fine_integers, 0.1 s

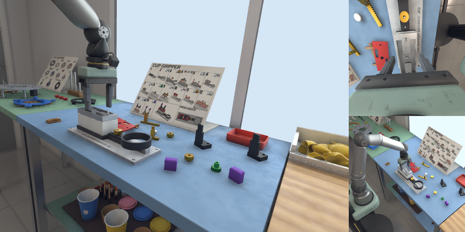R 467 -17 107, 0 0 -100, -100 -1 0, 66. Base. Camera 116 -573 246, 79 56 -25, 59 -80 8
46671,-1714,10673,-22358,22045,9,6583,0,0,0

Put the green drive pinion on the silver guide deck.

47491,-5856,12482,-22347,22070,19,2983,-3,0,-1
